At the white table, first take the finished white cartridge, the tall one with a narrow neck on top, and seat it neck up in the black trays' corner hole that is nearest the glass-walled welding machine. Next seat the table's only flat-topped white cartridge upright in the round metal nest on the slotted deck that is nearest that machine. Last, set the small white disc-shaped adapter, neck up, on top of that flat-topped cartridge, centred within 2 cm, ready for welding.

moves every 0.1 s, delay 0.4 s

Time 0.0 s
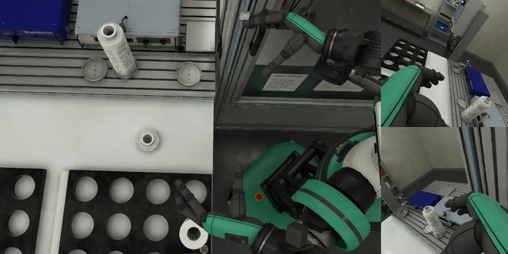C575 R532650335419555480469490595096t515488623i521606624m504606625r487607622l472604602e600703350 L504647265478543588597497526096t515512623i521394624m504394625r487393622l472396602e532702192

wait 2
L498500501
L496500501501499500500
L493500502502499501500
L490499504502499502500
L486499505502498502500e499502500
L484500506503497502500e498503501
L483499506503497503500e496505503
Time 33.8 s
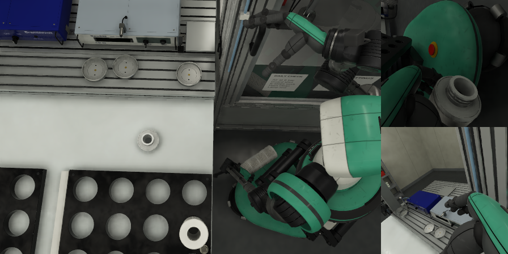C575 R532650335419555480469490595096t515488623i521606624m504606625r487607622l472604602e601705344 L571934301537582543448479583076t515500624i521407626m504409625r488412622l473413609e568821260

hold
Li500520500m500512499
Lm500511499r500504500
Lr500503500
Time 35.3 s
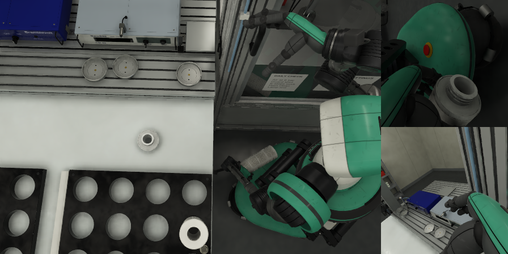C575 R532650335419555480469490595096t515488623i521606624m504606625r487607622l472604602e601705344 L570933304535582545457472586074t516496625i521406626m504408625r487413622l473411609e570822258

L495493510509508508500
L495493509509508508500e501500485
L495492508510508507500
L495492507510508507500
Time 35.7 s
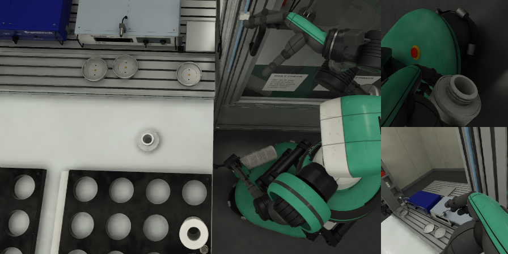C575 R532650335419555480469490595096t515488623i521606624m504606625r487607622l472604602e601705344 L567930309531580551473456586074t516496625i521406626m504408625r487413622l473411609e574822252

L495492506510508508500
L495492506511508508500
L495493505511508507500e497498484
L495493504510508507500e493497484
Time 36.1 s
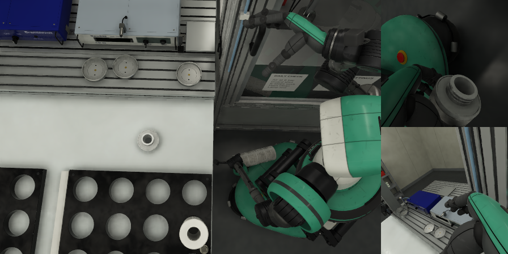C575 R532650335419555480469490595096t515488623i521606624m504606625r487607622l472604602e601705344 L564926314529575559491441580074t516496625i521406626m504408625r487413622l473411609e575822245

L494492504510508507500
L494492504511508507500
L494492503511508507500
L494491502511508507500
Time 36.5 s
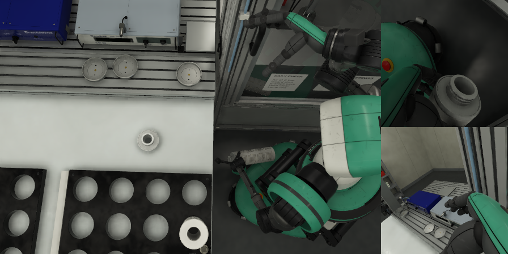C575 R532650335419555480469490595096t515488623i521606624m504606625r487607622l472604602e601705344 L563923316529569566505430571074t516496625i521406626m504408625r487413622l473411609e575821240

L494491503511508507500
L494491503510508507500
L493491502510508508500t500466495r501503500
L494491502510508508500
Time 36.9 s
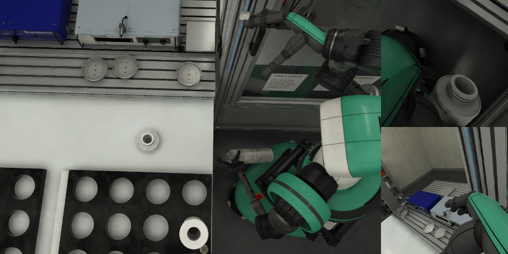C575 R532650335419555480469490595096t515488623i521606624m504606625r487607622l472604602e601705344 L560920318530562573521421558074t516496625i521406626m504408625r487413622l473411609e573820234

L493491502510508507500
L493490503510508507500
L493490504510509508500
L494490504509509509500
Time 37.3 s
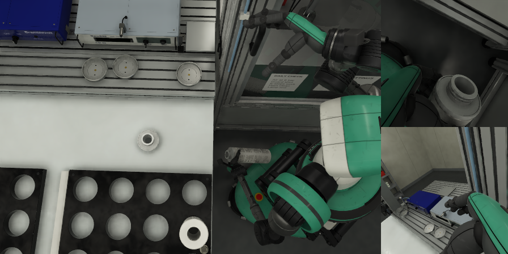C575 R532650335419555480469490595096t515488623i521606624m504606625r487607622l472604602e601705344 L558916319533554578536417542074t516496625i521406626m504408625r488413622l473411609e572818228

L493489505509509509500
L494488506509509509500
L493485507508509509500
L495482508507509510500
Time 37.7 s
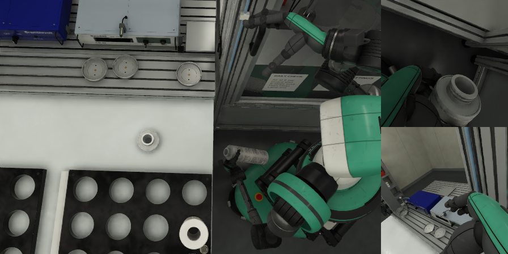C575 R532650335419555480469490595096t515488623i521606624m504606625r487607622l472604602e601705344 L555912321538546580549417525074t516496625i521406626m504408625r488413622l473411609e568816224

L496479510507509510500
L498476512506509510500t502466496i499520500r500506500
L498472513506509510500e493496494
L499470514505509510500e493496494
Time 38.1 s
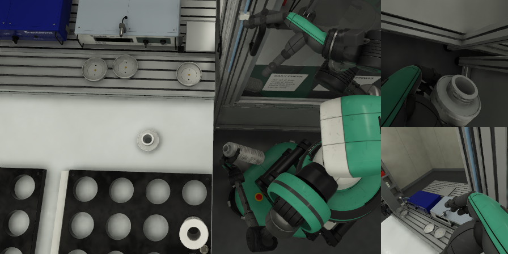C575 R532650335419555480469490595096t515488623i521606624m504606625r487607622l472604602e601705344 L553906323543542580562422507074t515496624i521406626m504408625r488412622l473411609e563815222

L500469515504509510500t506466496e496497496
L502468516504508510500e498498497
L503468516504508510500
L504469515503508510500
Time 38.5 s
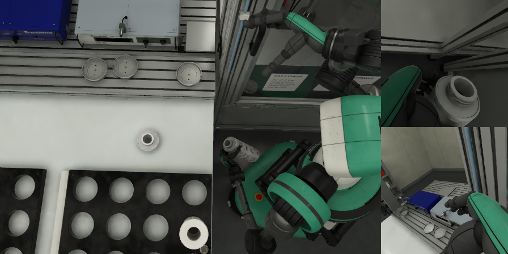C575 R532650335419555480469490595096t515488623i521606624m504606625r487607622l472604602e601705344 L552895328547542578574433492074t512496624i521406626m504407625r487412622l473411609e561813219

L504468515503507510500
L504467515503507510500t506466496
L504467514503507510500
L504466512503507510500
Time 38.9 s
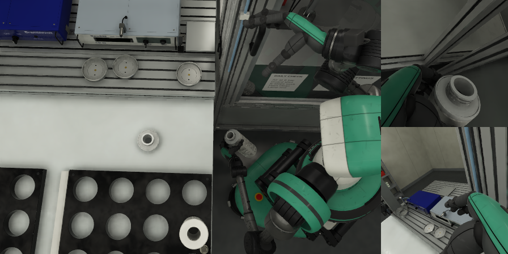C575 R532650335419555480469490595096t515488623i521606624m504606625r487607622l472604602e601705344 L552882335549546574582446479074t513496624i521406626m504407625r487412622l473411609e560812217

L505466510504507510500r500504499
L504465508504507510500e489495497
L502466504505508510500r501502500e485492495
L500465500506509510500t503466496r501500500e482489491
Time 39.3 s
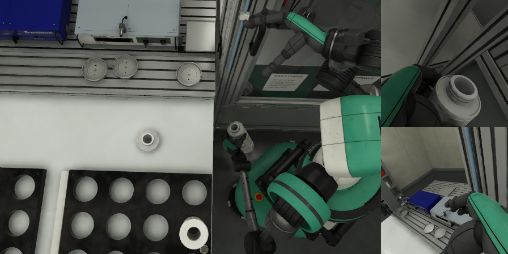C575 R532650335419555480469490595096t515488623i521606624m504606625r487607622l472604602e601705344 L554867341549552570587463467074t516496625i521406626m504408625r487413622l473411609e560812217

L498466495506509509500
L495467490506509508500r500503500
L492469485506509507500
L491473482506509506500
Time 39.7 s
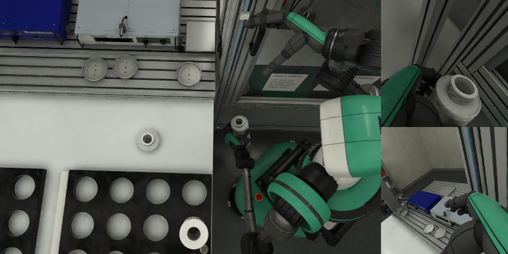C575 R532650335419555480469490595096t515488623i521606624m504606625r487607622l472604602e601705344 L555853343548555569587480455074t516496625i521406626m504408625r488413622l473411609e555809214

L490477481505508505500
L490482482504507504500
L492487484503506503500
L495492489501504502500
